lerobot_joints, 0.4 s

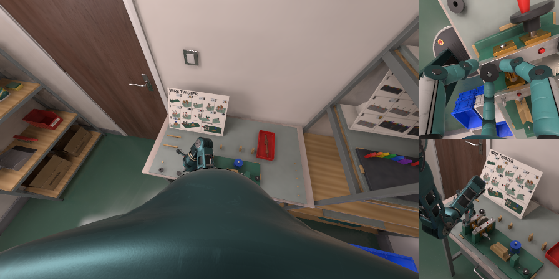R joints -9 3 99 41 -113 81, 355 111 124, 0 0 -100, 51 -86 0, 36, tips 0 -27 153, 23 13 152, -23 13 152. Torso joints 841. Base. Camera 97 5 919, 50 3 -87, 7 -100 0
{"j1.pos": -9.1, "j2.pos": 2.8, "j3.pos": 98.9, "j4.pos": 40.6, "j5.pos": -112.9, "j6.pos": 80.7, "grip.pos": 25, "thumb_x.pos": 0.0, "thumb_y.pos": -26.6, "thumb_z.pos": 152.7, "index_x.pos": 23.0, "index_y.pos": 13.3, "index_z.pos": 152.4, "middle_x.pos": -22.8, "middle_y.pos": 13.2, "middle_z.pos": 152.4, "t1.pos": 841.0, "forward.pos": 0.0, "left.pos": 0.0, "turn_left.pos": 0.0}

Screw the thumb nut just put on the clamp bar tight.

{"j1.pos": -9.1, "j2.pos": 2.8, "j3.pos": 98.9, "j4.pos": 40.5, "j5.pos": -112.8, "j6.pos": 81.0, "grip.pos": 18, "thumb_x.pos": 0.0, "thumb_y.pos": -20.6, "thumb_z.pos": 152.7, "index_x.pos": 19.1, "index_y.pos": 11.3, "index_z.pos": 152.4, "middle_x.pos": -18.8, "middle_y.pos": 11.1, "middle_z.pos": 152.4, "t1.pos": 841.0, "forward.pos": -0.1, "left.pos": -0.1, "turn_left.pos": 0.0}
